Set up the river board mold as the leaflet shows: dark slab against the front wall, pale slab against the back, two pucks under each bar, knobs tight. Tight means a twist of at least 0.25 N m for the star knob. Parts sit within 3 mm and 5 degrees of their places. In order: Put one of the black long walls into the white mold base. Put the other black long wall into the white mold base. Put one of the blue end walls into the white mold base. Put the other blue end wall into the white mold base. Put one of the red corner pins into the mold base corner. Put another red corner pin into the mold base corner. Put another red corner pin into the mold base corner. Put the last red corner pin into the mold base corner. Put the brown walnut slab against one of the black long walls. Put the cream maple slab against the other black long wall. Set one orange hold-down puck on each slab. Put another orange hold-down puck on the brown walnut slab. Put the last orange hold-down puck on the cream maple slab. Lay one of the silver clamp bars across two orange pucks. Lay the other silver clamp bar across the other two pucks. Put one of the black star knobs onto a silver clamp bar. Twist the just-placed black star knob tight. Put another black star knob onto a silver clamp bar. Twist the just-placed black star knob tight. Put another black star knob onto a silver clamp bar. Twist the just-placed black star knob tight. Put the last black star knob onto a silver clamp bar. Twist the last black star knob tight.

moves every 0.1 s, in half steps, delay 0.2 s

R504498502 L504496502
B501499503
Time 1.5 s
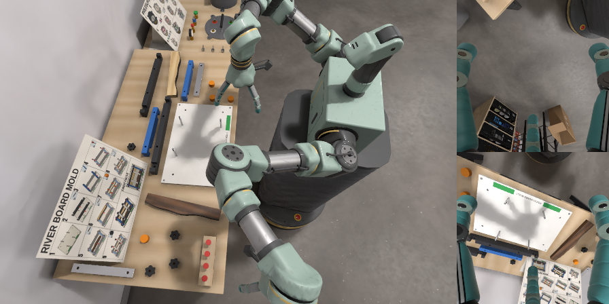C564 R509657381500600501479501402142t500418647i571541647m429541647e532611446 L529669243500600500521500598142t500582647i571459647m429459647e501626304

B502497511
B505495524
B508493536
B511490548
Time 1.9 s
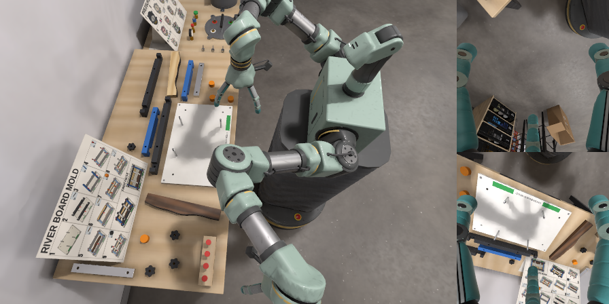C564 R509657380500600501481501402142t500418647i571541647m429541647e531611446 L531669242500600500519500598142t500582647i571459647m429459647e502626303

B513488558
L501498503 B515486567
B517485573
B518483579
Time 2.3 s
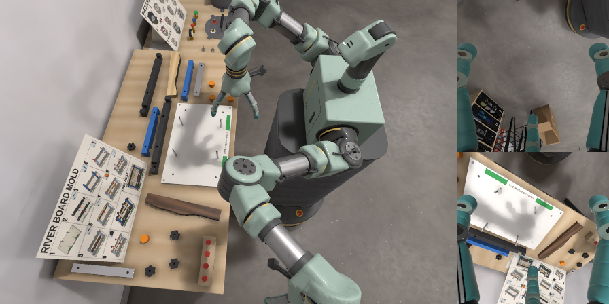C564 R505657372500600501495501400142t500418647i571541647m429541647e519611441 L546669238500600500505500600142t500582647i571459647m429459647e508626296

B519483583
B519482585
B519483585
B518483583
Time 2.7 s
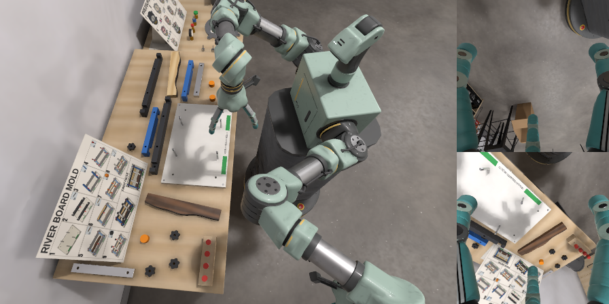C564 R502657358500600501517501401142t500418647i571541647m429541647e501611428 L572669236500600500483500599142t500582647i571459647m429459647e522626284

B518484579
B517485573
B515486565
B512488556
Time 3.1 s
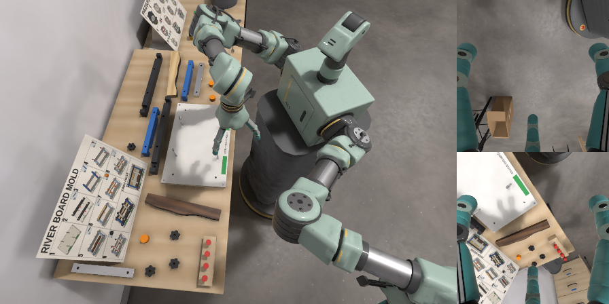C564 R503657343500600501539501408142t500418647i571541647m429541647e486611411 L598669240500600500461500592142t500582647i571459647m429459647e538626275

B510490545
B507493534
B505495522
hold
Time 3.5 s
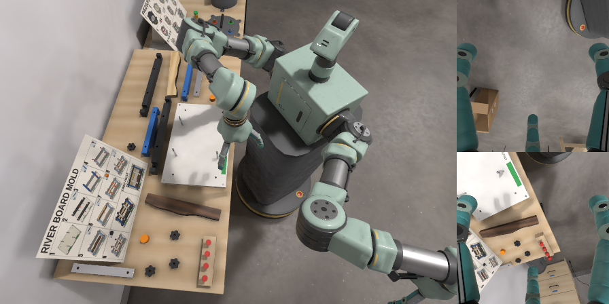C564 R504657334500600501551501414142t500418647i571541647m429541647e477611397 L613669245500600500449500586142t500582647i571459647m429459647e551626272

hold
hold
hold
R494502511500498500500t500501500i499499500m501499500
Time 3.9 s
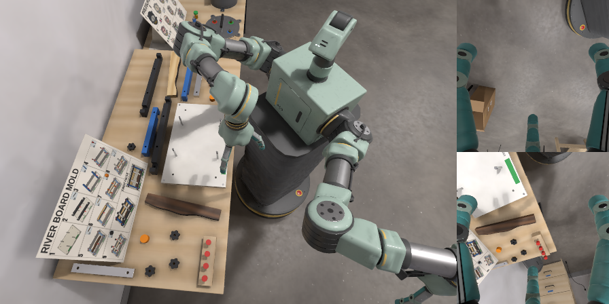C564 R505657332500600501554501416142t500418647i571541647m429541647e475611393 L617669247500600500446500584142t500582647i571459647m429459647e554626271

R485506515500496500500t500506502i492496503m508496503
R474514523500492500500t500503500i498499500m502499500
R463522530500488500500t500508502i490494503m510494503
R450532539500482500500t500500499i501500498m499500498
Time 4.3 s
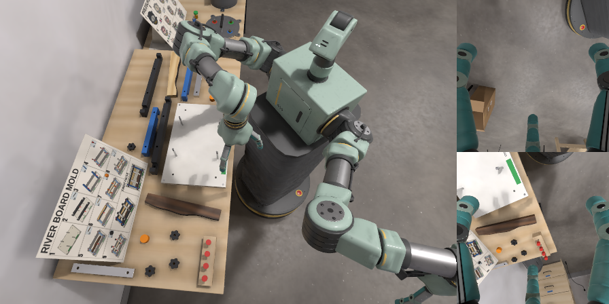C564 R505657332500600501555501416142t500420647i569539647m431539647e474611394 L617669247500600500446500584142t500582647i571459647m429459647e554626271

R438542549500478500500t500503501i496498501m504498501
R428546559500476500500t500515502i481490503m519489503
R421550567500474500500t500505499i497499499m503499499
R415550570500472500500t500501498i503502498m497502498
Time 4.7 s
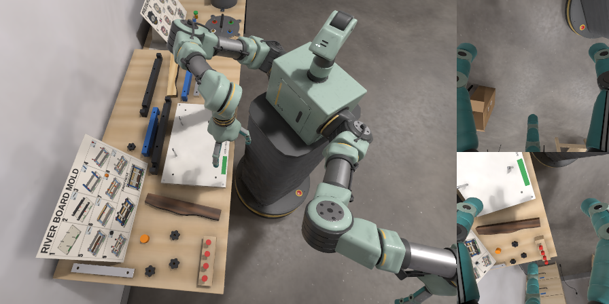C564 R495663339500600501564501423130t500426648i563536649m437536649e469614401 L617669247500600500446500584142t500582647i571459647m429459647e554626271

R413552569500472500500t500505500i494496500m506496500
R410552568500472500500t500501499i500499498m500500498
R408552567500472500500t500505499i496497498m504497498
R406554566499472502500i498499497m502499497
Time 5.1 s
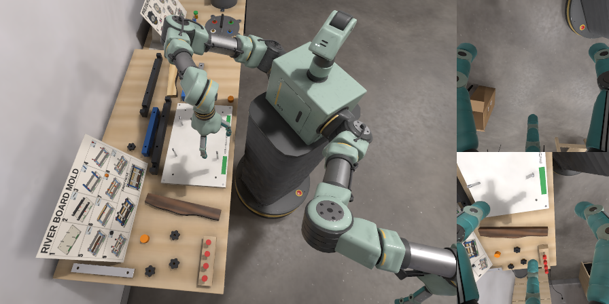C564 R481672350500600501575500434111t500435648i554532649m446531649e460620414 L617669247500600500446500584142t500582647i571459647m429459647e554626271

R408554567499472502500t500507499
R410554568499472502500t500509500i497498500m503498500
R412552569500472500500t500506500i495497500m505497500
R413550569500472500500t500508500
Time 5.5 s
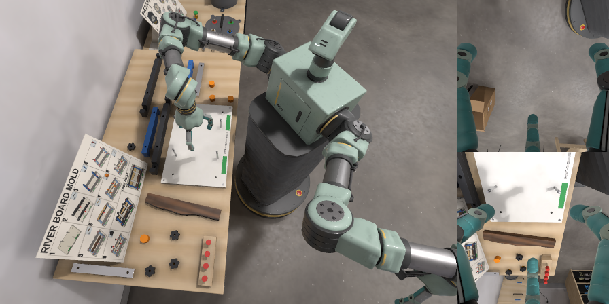C564 R466681360500600500585500447103t500440647i551530646m449529646e455627428 L617669247500600500446500584142t500582647i571459647m429459647e554626271

R414550568500472500500t500507500i493496500m507496500
R414552568502470501500t500507500
R412554564501470503500t500505500i493496500m507496500
R410552563499472502500t500504500
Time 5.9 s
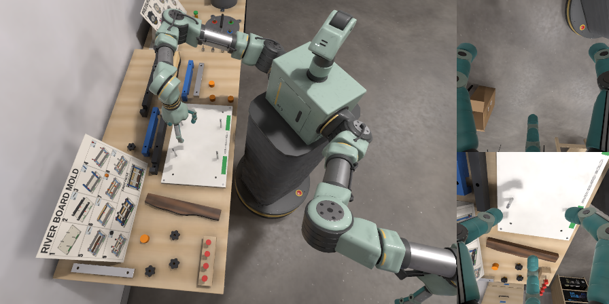C564 R451690371500600500592500461087t500450647i545526647m455526647e453633440 L617669247500600500446500584142t500582647i571459647m429459647e554626271

R412550560499472502500t500508500i493496500m507496500
R413550562500472500500t500505500i496498500m504498500
R415550561500472500500t500505500i493496500m507496500
R421556560500472500500t500505500i496498500m504498500
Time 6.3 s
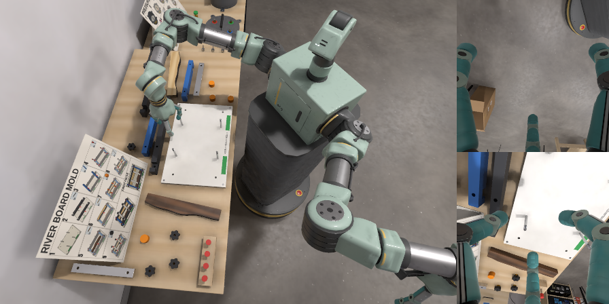C564 R436699381500600500597500477071t500458647i538522647m462522647e452638449 L617669247500600500446500584142t500582647i571459647m429459647e554626271

R428564555499476502500t500505500i496498500m504498500
R441572543501482503500t500506500i496498500m504498500
R456576531t500505500i496497500m504497500
R470572518i496497500m504497500
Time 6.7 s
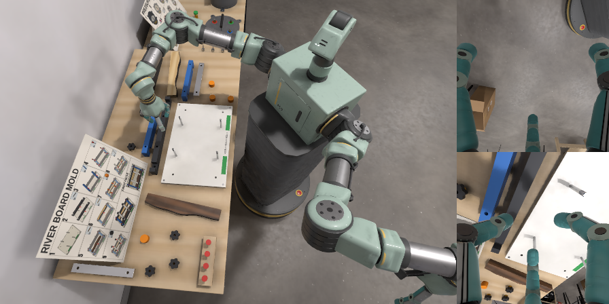C564 R423709390500600500600500492059t500464647i533519647m467519647e452643454 L617669247500600500446500584142t500582647i571459647m429459647e554626271

R481564510499500502500t500506498i493496498m507496498
R490548506t500512496i486492495m514492495
R494532506t500499500i499500500m500500501
R498516504m496503502
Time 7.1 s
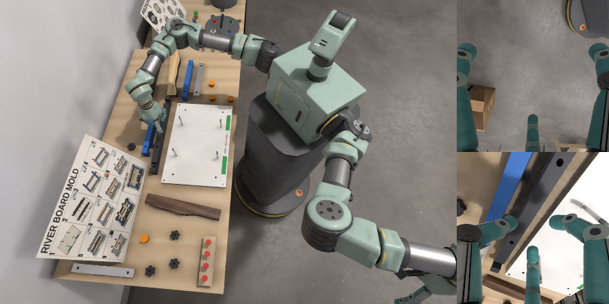C564 R417721393500600500600500495044t500471646i527515646m473515646e451650455 L617669247500600500446500584142t500582647i571459647m429459647e554626271

hold
Ri503502501
hold
hold
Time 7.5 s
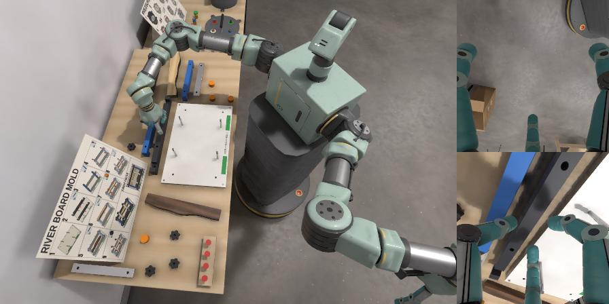C564 R417725394499600500600501495047t500468646i527516646m472516647e451653455 L617669248500600500446500584142t500582647i571459647m429459647e554626271

hold
hold
R504496502
R505494503
hold
R504496502
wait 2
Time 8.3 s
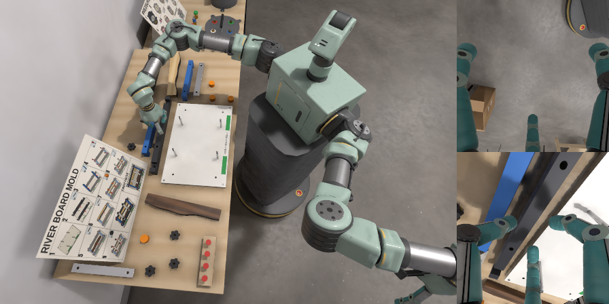C564 R417724394499600500600501495048t500468646i528516646m472516647e451653455 L617669247500600500446500584142t500582647i571459647m429459647e554626271

R502500501m500499500
R504504502
R504508502t500501500i499499500m502499500
R505512503t500505499i493496498m507496498
R505512503t500501500i498499500m502499500
R505514503i501500501m499501501
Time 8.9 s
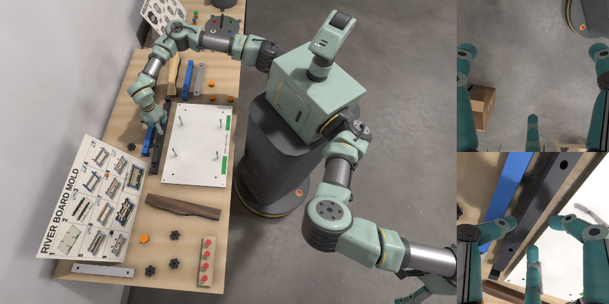C564 R417725394499600500600501495046t500469646i527516646m473515646e451653455 L617669247500600500446500584142t500582647i571459647m429459647e554626271

R505514503t500499501
R504514502m499501500
R503512504
R503512504
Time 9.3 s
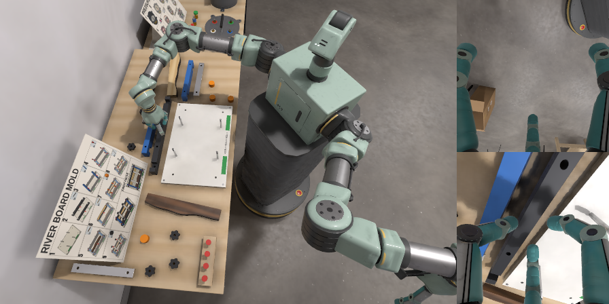C564 R418728394499600500600501495044t500470646i526515647m474515647e451654455 L617669247500600500446500584142t500582647i571459647m429459647e554626271

R503512504
R504514502
R502512501
R502512501
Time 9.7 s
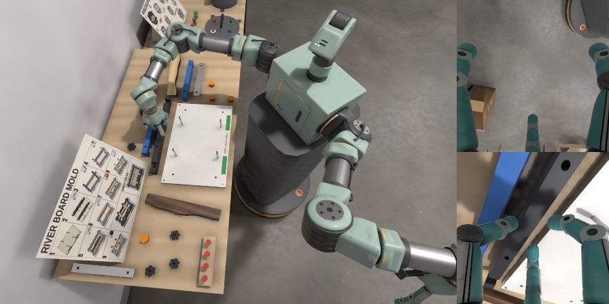C564 R418731394499600500600501495044t500470647i526515647m474515646e451656456 L617669247500600500446500584142t500582647i571459647m429459647e554626271

R500512500
R502512501
R502514501
R503514504
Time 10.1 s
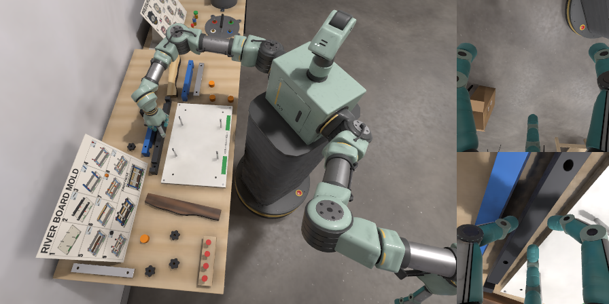C564 R418733394499600500600501495044t500470647i526515647m474515646e451657455 L617669247500600500446500584142t500582647i571459647m429459647e554626271

R503514504
R503512504
R503510504
R504510502
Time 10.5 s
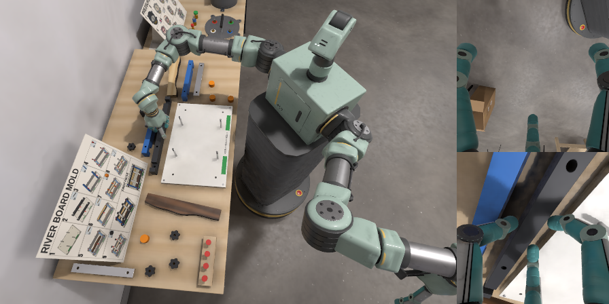C564 R418736395499600500600501495044t500470647i526515647m474515646e451659455 L617669247500600500446500584142t500582647i571459647m429459647e554626271

R502508501
hold
hold
hold
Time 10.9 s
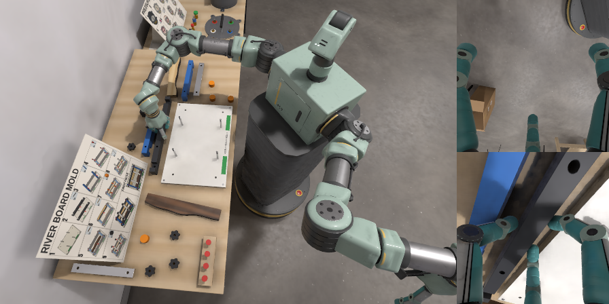C564 R418738395499600500600501495044t500470647i526515647m474515646e451660455 L617669247500600500446500584142t500582647i571459647m429459647e554626271

Rt500502500i498499500m501499500
R504498502t500506500i495497500m504498500
hold
Rt500503500i495497500m504498500
R502498501501500498500t500500499i495497499m504498500
Ri499500499m504497500
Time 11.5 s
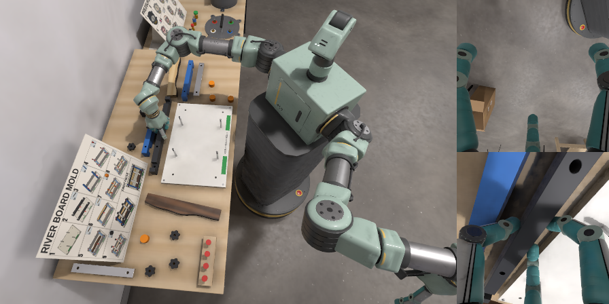C564 R418738395499600500600501495037t500474647i523513647m477514646e450660455 L617669247500600500446500584142t500582647i571459647m429459647e554626271

Rm504497500
Rm504497500
Ri501500500m505497500
Rm505496499
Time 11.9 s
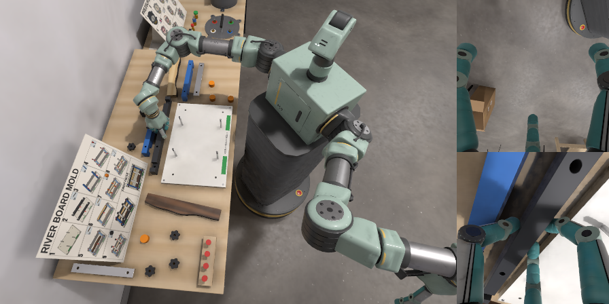C564 R418738394500600500600500495033t500473647i520512647m480512647e450660454 L617669247500600500446500584142t500582647i571459647m429459647e554626271

Rm506496499
Rm506495499
Rt500501500
Rt500501500m506495499
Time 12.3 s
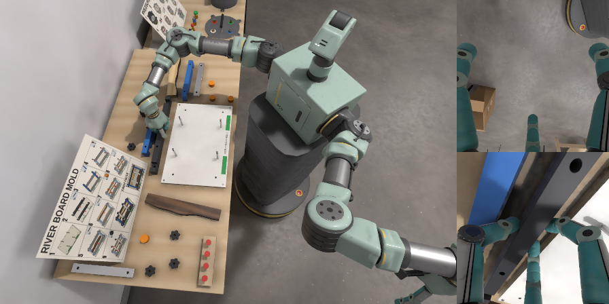C564 R418738394500600500600500495032t500472647i521512646m484511647e450660454 L617669247500600500446500584142t500582647i571459647m429459647e554626271

Rm506494499
Rt500501500m507494499
R501498503m507494498
Rm508493498
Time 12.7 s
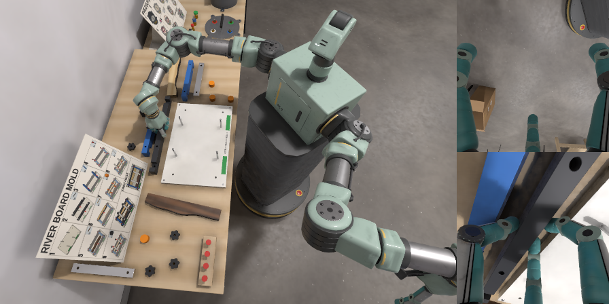C564 R418738394500600500600500495029t500472647i521512646m488509649e450660454 L617669247500600500446500584142t500582647i571459647m429459647e554626271

Rt500510496i490495496m513490491
Rt500523490i476486486m526482478
Rt500533482i466480474m535476463
Rt500534481i474483479m530476467
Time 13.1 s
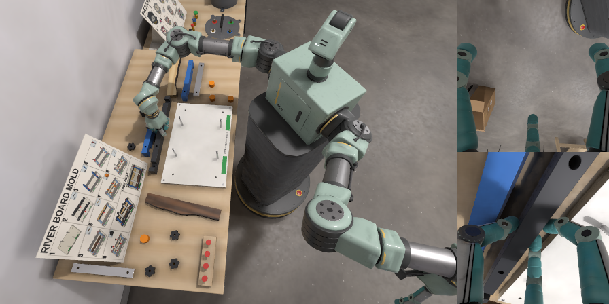C564 R418738395500600500600500495022t500472647i516510644m494508647e450660454 L617669247500600500446500584142t500582647i571459647m429459647e554626271

Ri476484480m528476470
R502490501m527476470
R502486501
R501476503m527475470
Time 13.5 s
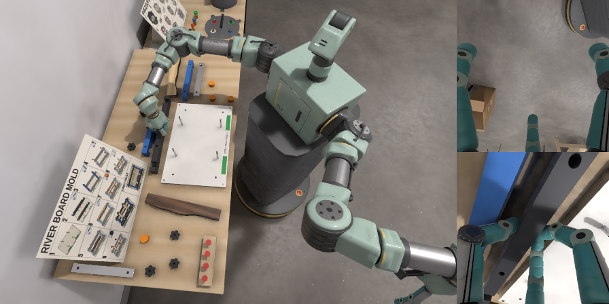C564 R418738395500600500600500495015t500473646i509508641m499508644e450660454 L617669248500600500446500584142t500582647i571459647m429459647e554626271

R501468503
R502458501
R504448502
R502438501m525474470
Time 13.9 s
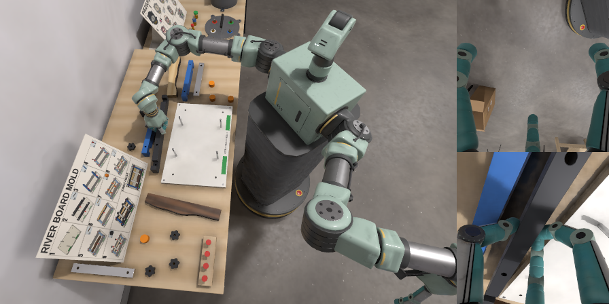C564 R418735395500600500600500495015t500473646i510508641m500508644e450659455 L617669247500600500446500584142t500582647i571459647m429459647e554626271

R501434503
R500432500
R500432500
R500430500m524474471
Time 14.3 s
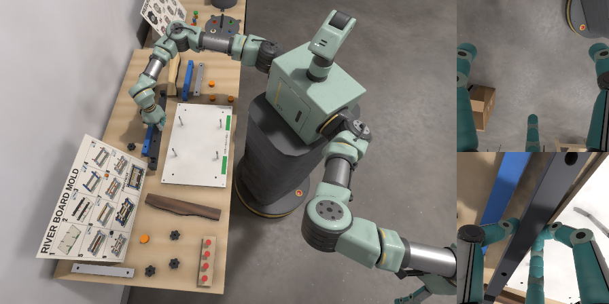C564 R417726395500600500600500495015t500473646i510508641m500508644e451654456 L617669248500600500446500584142t500582647i571459647m429459647e554626271

R502430501
R505434498
R511442497
R523454492m524473471e504472493
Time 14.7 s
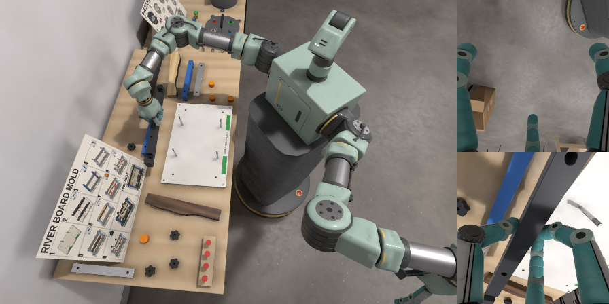C564 R417716395500600500600500495015t500473646i510508641m500508644e452649456 L617669248500600500446500584142t500582647i571459647m429459647e554626271

R536470487
R549484481
R557494478499502502500m523472472
R561498476
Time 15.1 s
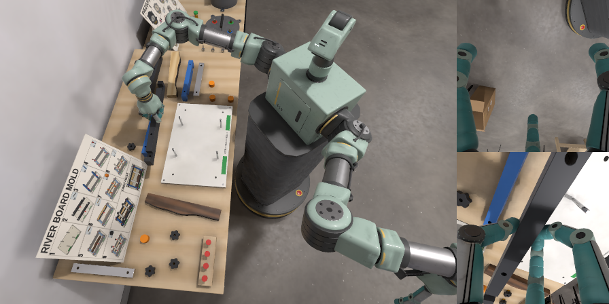C564 R421709393500600500600500495015t500473646i510508641m500507644e452644456 L617669248500600500446500584142t500582647i571459647m429459647e554626271

R562498476
R564498477500502500500
R563498479
R560498480
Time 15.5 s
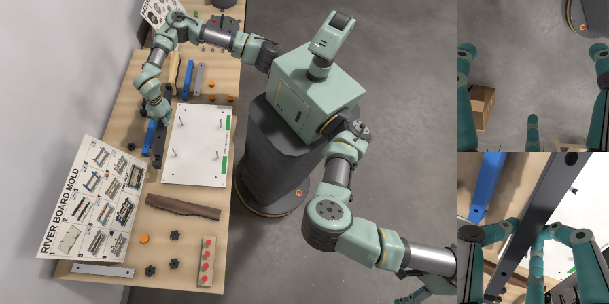C564 R430709389499600500600501494015t500473646i509508641m500507644e453644456 L617669247500600500446500584142t500582647i571459647m429459647e554626271

R551500482t501534481m522471473
R534504487
R520510492
R508510498
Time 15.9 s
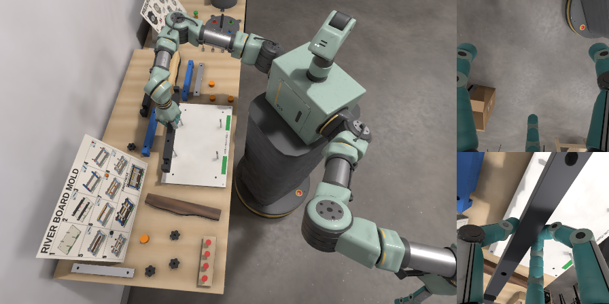C564 R440710386499600500600501493015t500473646i509508641m500507644e452644455 L617669247500600500446500584142t500582647i571459647m429459647e554626271

R504508502
R501504503
Rt501534480m521471473
hold
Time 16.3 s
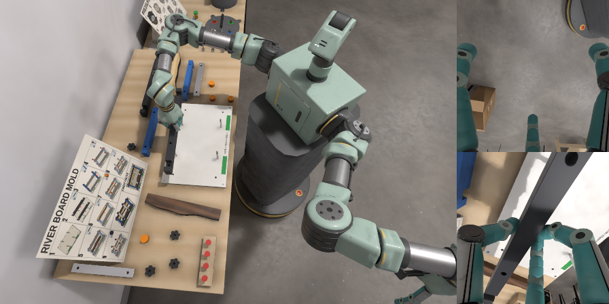C564 R441712385500600500600500493015t500473646i509508641m500507644e452646454 L617669247500600500446500584142t500582647i571459647m429459647e554626271

hold
R502496501499502502500
R504498502499504502500t501534480m520470474
R504500502499506502500
R505500503
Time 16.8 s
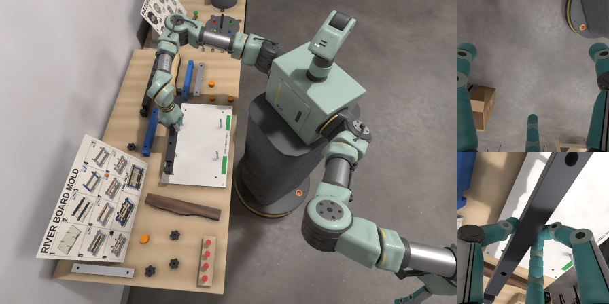C564 R441713385500600500600500493015t500473646i509508641m499507644e452646454 L617669247500600500446500584142t500582647i571459647m429459647e554626271

R504500500501506503500
R506500501501506503500
R504500500
R504500502499504502500t501535480m519470475
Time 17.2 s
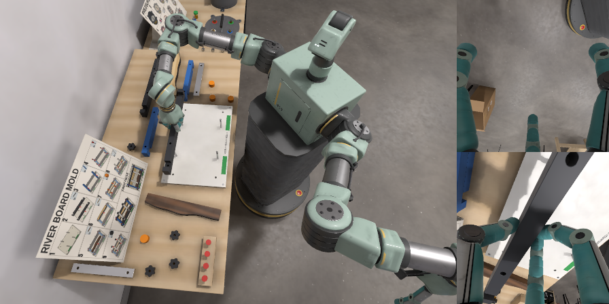C564 R441714385499600500600501490014t500473646i509507641m499507644e452647455 L617669247500600500446500584142t500582647i571459647m429459647e554626271

hold
hold
hold
hold
